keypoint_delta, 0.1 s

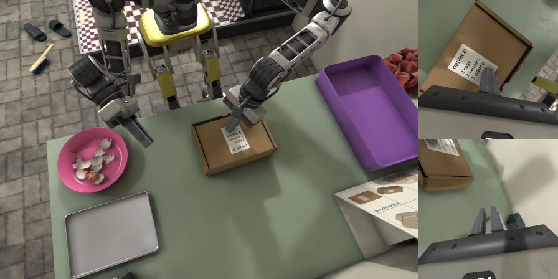R -135 533 193, 61 47 -64, -1 -80 -60, 12. L 92 610 269, -29 92 -25, -66 0 75, 0. Base. Camera 1498, 4 94 35, 100 -4 0

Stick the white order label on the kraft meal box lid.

R500500499500501501500501500 L500492499497501505503501498 B500500500
